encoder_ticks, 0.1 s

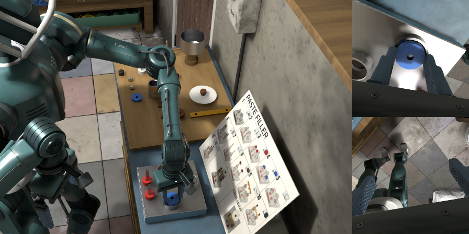R joints 118 70 -83 125 -62 110 -119, 310 -280 389, 0 0 -100, 0 -100 0, 110. L joints 82 12 -104 78 85 -73 16, 481 17 80, 0 -1 -100, -78 -62 0, 42. Torso joints 488. Base. Camera 695 -754 1227, -19 68 -71, 95 30 3
3389,2845,1100,3472,1343,3304,692,110,2979,2188,869,2938,3016,1217,2229,42,488,0,0,2048

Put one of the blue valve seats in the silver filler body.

3389,2845,1099,3471,1343,3304,692,110,2975,2186,868,2933,3014,1219,2227,32,488,0,0,2048
